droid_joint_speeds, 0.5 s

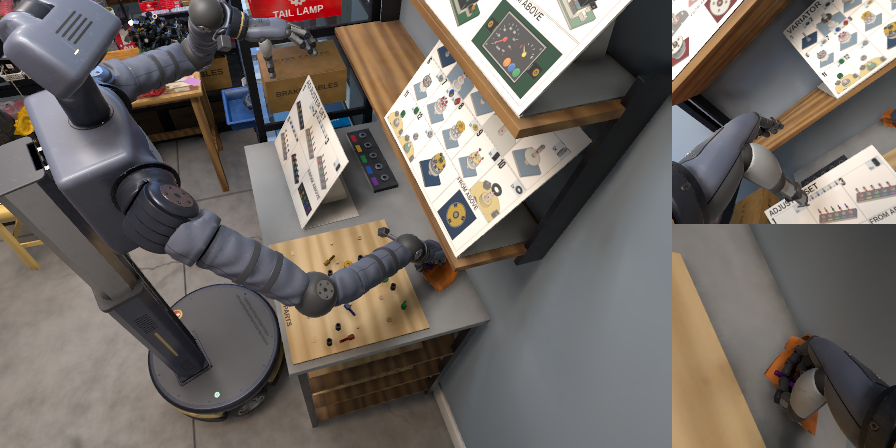R joints 42 41 -53 55 48 -34 1, 648 -413 0, 3 -18 -98, 98 17 0, 0, tips 18 36 106, 19 54 107, 7 43 68, -10 42 61, -22 41 55. L joints 73 25 -41 125 42 -100 47, 510 46 492, 38 -15 -91, -85 34 -41, 96, tips 15 12 123, 21 -106 124, 4 -106 125, -13 -107 122, -28 -104 102. Torso joints 789. Base. Camera 74 -769 1082, 33 48 -81, 82 -57 -1

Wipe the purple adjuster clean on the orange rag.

[-0.10, 0.10, 0.03, 0.18, -0.07, -0.02, 0.12, 1.00, -0.001, 0.003, 0.001, 0.000, -0.002, 0.000, 0.000, 0.002, -0.004, 0.000, 0.001, -0.005, -0.001, 0.000, -0.004, -0.01, 0.01, 0.00, -0.01, 0.00, 0.01, -0.01, 0.00, 0.000, 0.000, 0.000, 0.000, 0.000, 0.000, 0.000, 0.000, 0.000, 0.000, 0.000, 0.000, 0.000, 0.000, 0.000, 0.000, 0.000, 0.000, 0.000]
